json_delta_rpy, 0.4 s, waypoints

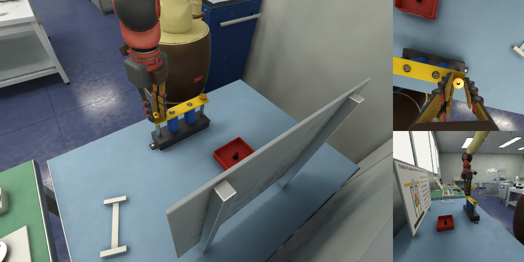R 411 -375 971, 0 0 -100, 16 -99 0, 22. Camera 785 -570 1377, -46 45 -76, 67 74 4

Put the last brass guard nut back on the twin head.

{"arm": {"position": {"x": -0.1, "y": 0.9, "z": -1.6}, "rotation": {"roll": 0.0, "pitch": 0.1, "yaw": -49.9}, "grip": 0.10}}
